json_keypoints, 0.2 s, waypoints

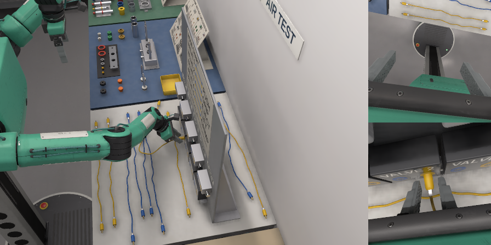R 717 69 67, 58 0 -81, -1 -100 0, 28. L 329 116 602, 0 0 -100, 0 -100 0, 110. Base. Camera 540 -935 1355, 13 64 -76, 98 -19 0
{"right": {"points": [647.4, 69.9, 164.5, 717.4, 93.6, 67.0, 717.1, 45.3, 66.9]}, "left": {"points": [329.1, 115.8, 722.4, 328.9, 50.6, 602.5, 328.9, 180.6, 602.3]}, "base": [0.0, 0.0, 0.000]}

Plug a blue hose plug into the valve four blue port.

{"right": {"points": [642.1, 69.1, 171.3, 712.1, 92.9, 73.7, 711.8, 44.5, 73.7]}, "left": {"points": [328.8, 115.5, 722.5, 328.4, 50.5, 602.5, 328.4, 180.5, 602.5]}}
